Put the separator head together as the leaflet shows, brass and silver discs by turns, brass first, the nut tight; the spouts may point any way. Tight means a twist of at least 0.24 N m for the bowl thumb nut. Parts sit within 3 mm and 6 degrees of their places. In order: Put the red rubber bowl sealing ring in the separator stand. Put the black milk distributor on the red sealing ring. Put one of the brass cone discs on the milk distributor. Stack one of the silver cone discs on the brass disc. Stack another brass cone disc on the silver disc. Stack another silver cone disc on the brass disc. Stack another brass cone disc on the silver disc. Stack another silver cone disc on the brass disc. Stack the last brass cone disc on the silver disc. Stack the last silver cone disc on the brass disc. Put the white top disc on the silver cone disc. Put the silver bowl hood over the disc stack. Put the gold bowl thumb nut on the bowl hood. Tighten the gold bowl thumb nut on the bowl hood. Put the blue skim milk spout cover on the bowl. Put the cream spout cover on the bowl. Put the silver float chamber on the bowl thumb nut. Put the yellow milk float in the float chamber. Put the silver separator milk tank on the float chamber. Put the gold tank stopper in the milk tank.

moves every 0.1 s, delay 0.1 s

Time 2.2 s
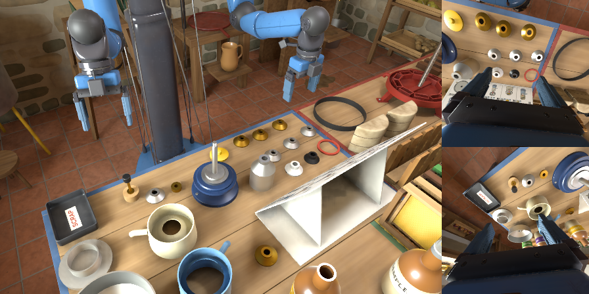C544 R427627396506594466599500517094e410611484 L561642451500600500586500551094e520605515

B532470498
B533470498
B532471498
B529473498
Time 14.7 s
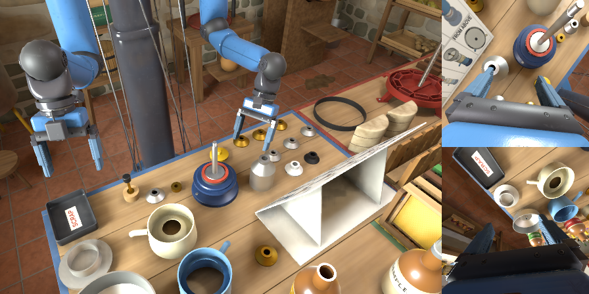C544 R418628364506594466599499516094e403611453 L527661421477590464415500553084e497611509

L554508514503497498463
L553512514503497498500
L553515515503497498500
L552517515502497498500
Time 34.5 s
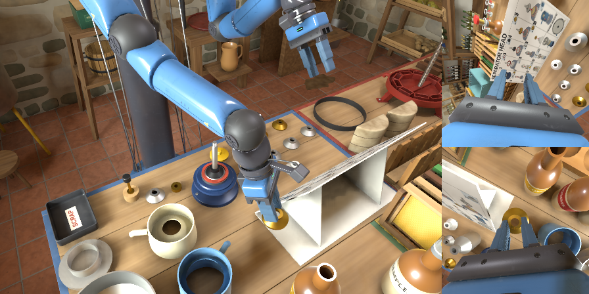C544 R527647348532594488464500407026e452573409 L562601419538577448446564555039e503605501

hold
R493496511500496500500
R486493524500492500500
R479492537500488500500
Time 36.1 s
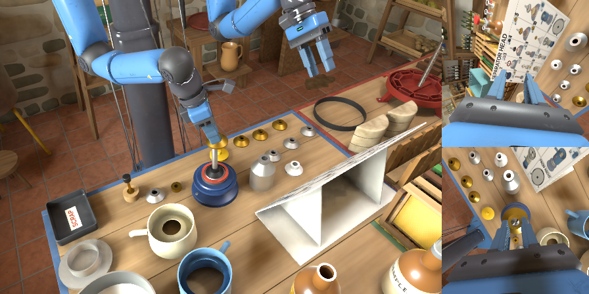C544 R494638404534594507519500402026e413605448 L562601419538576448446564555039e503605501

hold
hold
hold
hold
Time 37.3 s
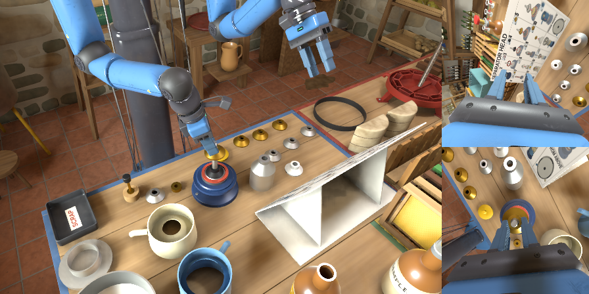C544 R493654404534594507519501402026e411605450 L562601419538577448446564555039e503605501

R500532500
R500527500
R500518500
R500511501500500500514
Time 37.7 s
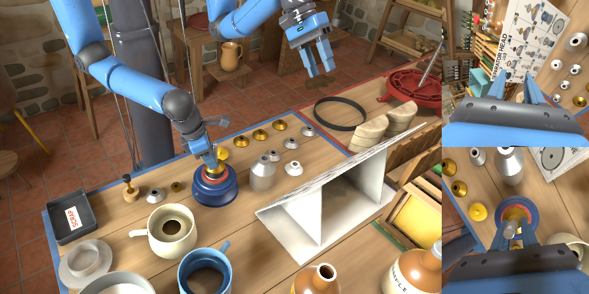C544 R493667404534594507519501402026e411605450 L562601419538577448446564555039e503605501

R500506501500500500512
R500502500
hold
hold
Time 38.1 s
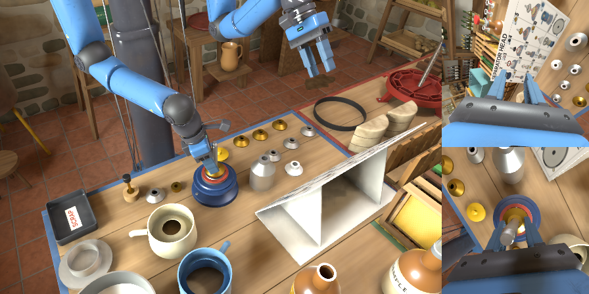C544 R493668404534594507519501402038e411605450 L562601419538577448446564555039e503605501

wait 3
R491490499
R481480497500500500508
R469478495499498500500
R462483493499495501500
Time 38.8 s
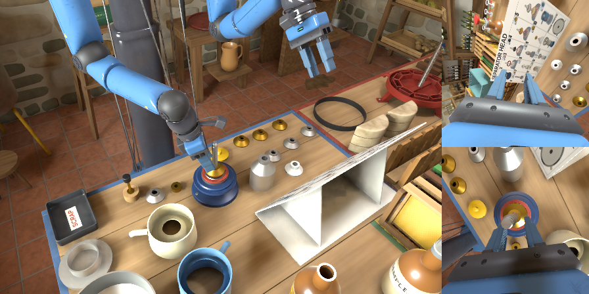C544 R487663403534594507519500402038e406606453 L562601419538577448446564555039e503605501

R466493494499490502500
R473503495498483503500
R474513496498472504500
R471519495498464505500
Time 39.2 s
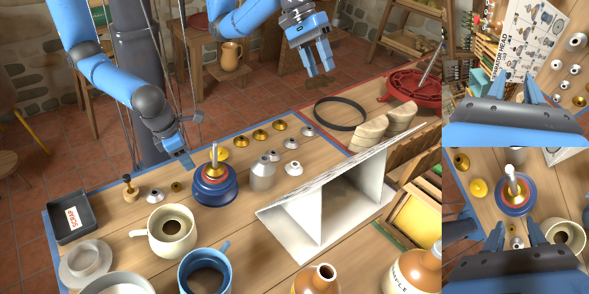C544 R473661401529595511540498408046e404606455 L562601419538576448446564555039e503605501

R469520495499460504500
R468520495500458502500
R468520495502458501500
R469520495503459500500
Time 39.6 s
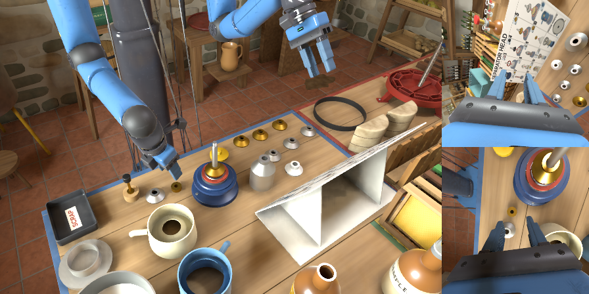C544 R459670399514596524586500448046e407605449 L562601419538577448446564555039e503605501

R474519496504465499500
R479518497504472498500
R487514498503483499500
R495510500501493500500
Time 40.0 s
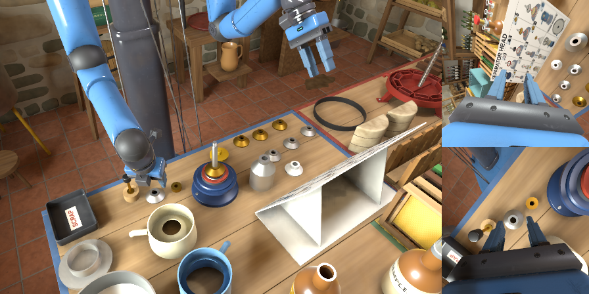C544 R448679397502594534600500494046e409605444 L562601419538577448446564555039e503605501

R499506500
hold
hold
hold
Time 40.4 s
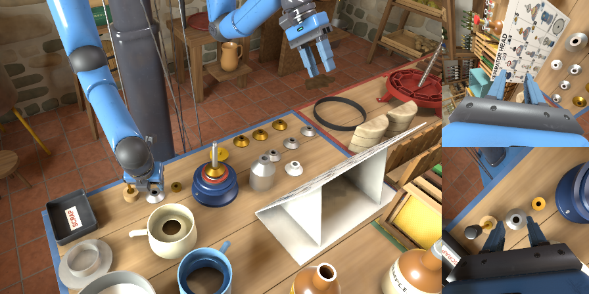C544 R448681397501594534600500498046e410604443 L562601419538577448446564555039e503605501

hold
R500511501
R500522502
R501521501
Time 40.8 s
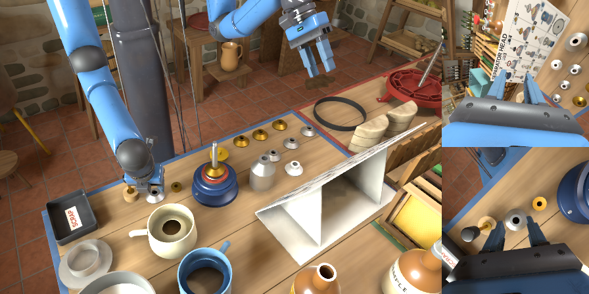C544 R448686397501594535600500498046e410604442 L562601419538577448446564555039e503605501

R500515500500500500460
R500509500499500500460
R500504500499500500460
hold
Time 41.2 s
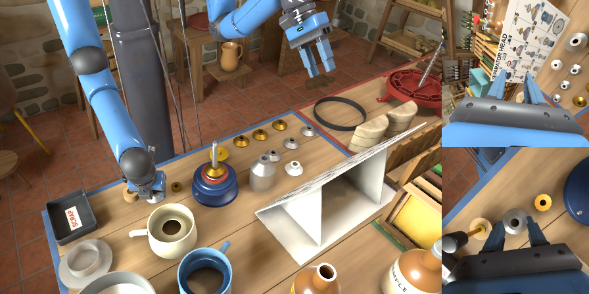C544 R448691397501594534600500498034e411604441 L562601419538577448446564555039e503605501

R500499500500500500460
hold
hold
hold
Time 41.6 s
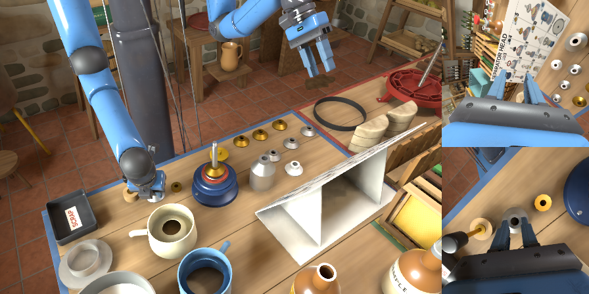C544 R448690397501594534600500498026e411604441 L562601419538577448446564555039e503605501

hold
R500487500
R501473500500501500500
R506466501500506500500
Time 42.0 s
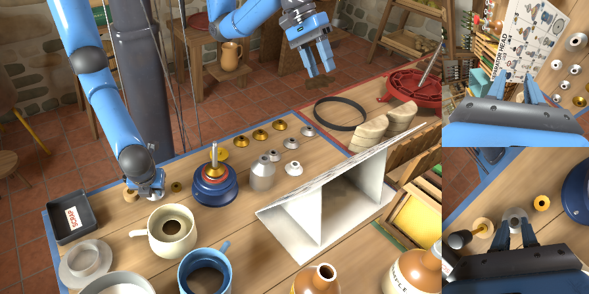C544 R448685397501594534600500497026e410604443 L562601419538577448446564555039e503605501

R511465503500510500500
R516465504501514500500
R519466504501517500500
R521467503501519500500
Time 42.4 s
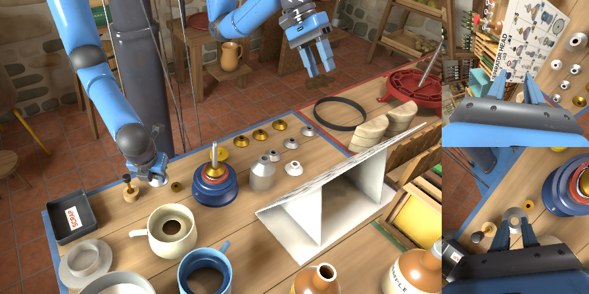C544 R456667398509594533596500473026e408605447 L562601419538577448446564555039e503605501

R521467503501519500500
R521467503500519500500
R520467503500519500500
R520468504500518499500
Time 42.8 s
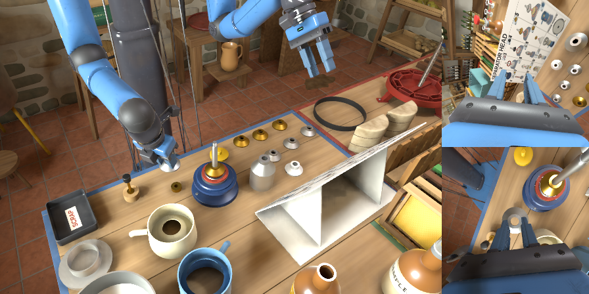C544 R464655400517594529586501449026e408605448 L562601419538577448446564555039e503605501

R521468503500518499500
R522469503501519500500
R524472503501519500500
R530480505500518500500
